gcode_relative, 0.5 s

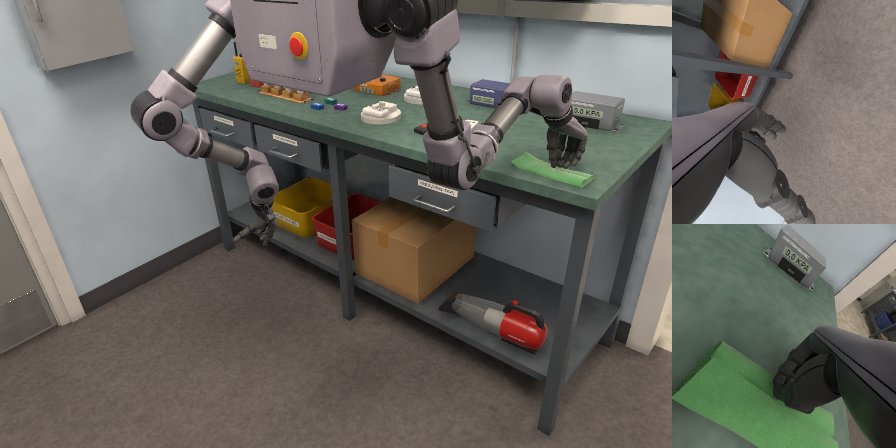R 522 -303 898, -11 1 -99, 98 -16 -11, 0, tips 15 42 123, 21 55 125, 5 55 125, -11 52 122, -29 54 110. L -17 328 695, -50 46 -74, -85 -11 51, 96, tips 15 12 123, 26 -105 124, 5 -106 125, -16 -106 122, -40 -102 103. Base. Camera -727 -780 1486, 59 62 -51, 69 -72 -8

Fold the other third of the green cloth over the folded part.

T1 G91 G1 X-0.3 Y0.0 Z-4.8 A0.0 B-1.3 C0.0 S4.2
T1 M100 (thumb) -0.3 -10.0 2.1
T1 M100 (index) 0.0 4.9 0.8
T1 M100 (middle) 0.0 3.0 0.3
T1 M100 (ring) 0.0 6.4 0.0
T1 M100 (little) -1.8 5.2 0.0
